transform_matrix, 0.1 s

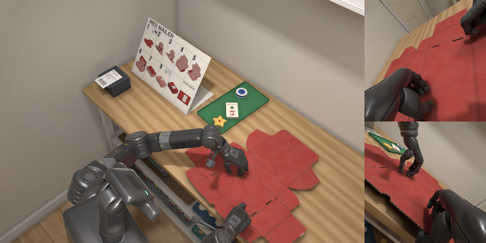R 466 -90 829, 33 9 -94, 91 24 35, 27, tips 16 17 107, 16 76 107, 6 44 74, -10 40 66, -21 39 60. L 596 69 822, 3 -3 -100, -64 76 -4, 20, tips 15 -30 124, 21 -64 125, 4 -65 125, -12 -65 122, -28 -67 110. Base. Camera 15 -392 2045, 36 51 -78, 81 -58 -1
right matrix: -0.257 0.907 0.334 0.466 0.967 0.241 0.089 -0.090 0.000 0.346 -0.938 0.829; gripper: 0.027; thumb: 0.016 0.017 0.107; index: 0.016 0.076 0.107; middle: 0.006 0.044 0.074; ring: -0.010 0.040 0.066; little: -0.021 0.039 0.060
left matrix: -0.765 -0.644 0.026 0.596 -0.644 0.764 -0.026 0.069 -0.004 -0.037 -0.999 0.822; gripper: 0.020; thumb: 0.015 -0.030 0.124; index: 0.021 -0.064 0.125; middle: 0.004 -0.065 0.125; ring: -0.012 -0.065 0.122; little: -0.028 -0.067 0.110
base: 0.000 0.000 0.000

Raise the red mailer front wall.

right matrix: -0.254 0.908 0.333 0.471 0.967 0.239 0.087 -0.090 0.000 0.344 -0.939 0.835; gripper: 0.026; thumb: 0.016 0.018 0.106; little: -0.021 0.039 0.059
left matrix: -0.765 -0.644 0.019 0.595 -0.644 0.765 -0.023 0.070 0.000 -0.030 -1.000 0.813; gripper: 0.021; thumb: 0.016 -0.030 0.124; index: 0.021 -0.064 0.126; little: -0.027 -0.067 0.110
